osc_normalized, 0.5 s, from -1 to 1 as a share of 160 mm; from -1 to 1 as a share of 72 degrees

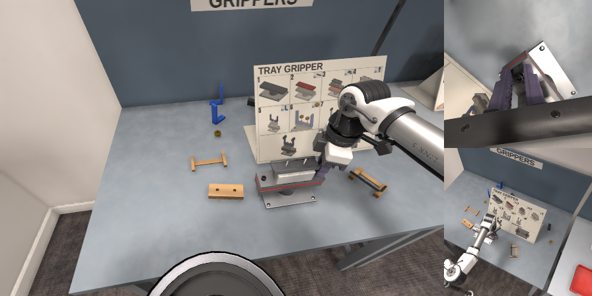R 557 -295 83, 0 0 -100, -94 34 0, 17. Base. Camera 249 -5 526, 67 -5 -74, -7 -100 0

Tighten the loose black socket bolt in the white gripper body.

[0.026, -0.002, 0.002, 0.000, 0.000, 0.578, 0.68, 0.000, 0.000, 0.000]
